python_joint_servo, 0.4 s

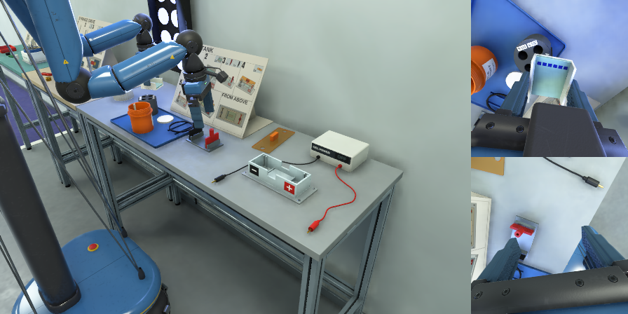R joints 26 -6 115 0 -103 -147, 386 -361 162, 10 -5 -99, -85 -52 -6, 94. L joints -14 12 91 0 -103 130, 497 111 140, 0 0 -100, 90 43 0, 58. Torso joints 830. Base. Camera -234 -1144 619, 59 62 -52, 71 -70 -3
right.servo_j([0.450, -0.096, 2.014, 0.000, -1.802, -2.570])
right.gripper.move(0.094)
left.servo_j([-0.252, 0.209, 1.594, -0.003, -1.802, 2.271])
left.gripper.move(0.058)
torso.move(0.830)
base.move(0.000, 0.000, 0.000)

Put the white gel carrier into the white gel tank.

right.servo_j([0.455, -0.094, 2.011, 0.002, -1.801, -2.574])
left.servo_j([-0.255, 0.211, 1.592, -0.005, -1.803, 2.274])
left.gripper.move(0.053)
base.move(-0.002, -0.058, -0.018)
